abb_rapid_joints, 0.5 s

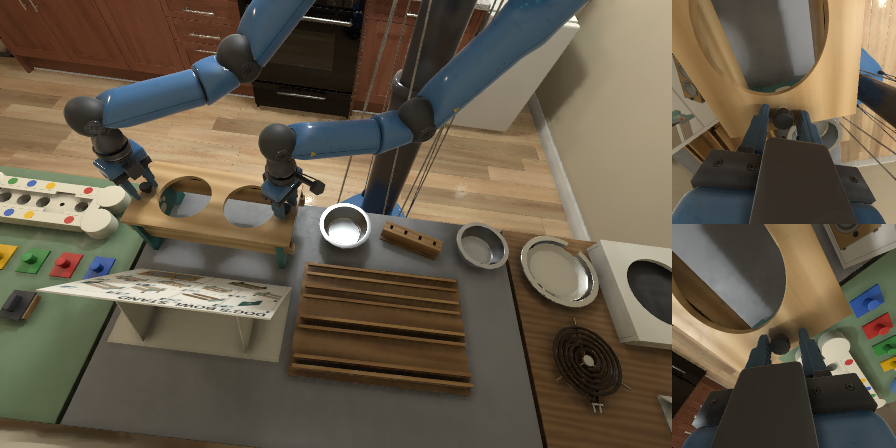R joints 30 43 49 0 -92 -111, 596 -510 173, 0 0 -100, 99 -16 0, 41. L joints -44 33 67 0 -100 -53, 477 -164 171, 0 0 -100, -99 12 0, 41. Torso joints 845. Base. Camera 843 95 833, -49 -16 -86, -43 90 8
T_ROB_R: MoveAbsJ [29.8,43.5,48.7,0.2,-92.4,-110.8], vmax, fine, tool0;
T_ROB_R: g_MoveTo 40.8;
T_ROB_L: MoveAbsJ [-43.8,33.4,66.6,-0.1,-100.1,-53.3], vmax, fine, tool0;
T_ROB_L: g_MoveTo 40.6;
Set_torso [844.5];
Set_base [0.0,0.0,0.0];

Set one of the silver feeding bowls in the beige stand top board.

T_ROB_R: MoveAbsJ [29.8,43.2,49.4,0.1,-92.5,-148.4], vmax, fine, tool0;
T_ROB_L: MoveAbsJ [-43.8,33.4,66.4,0.0,-100.0,-38.0], vmax, fine, tool0;
Set_base [0.1,-0.1,0.0];
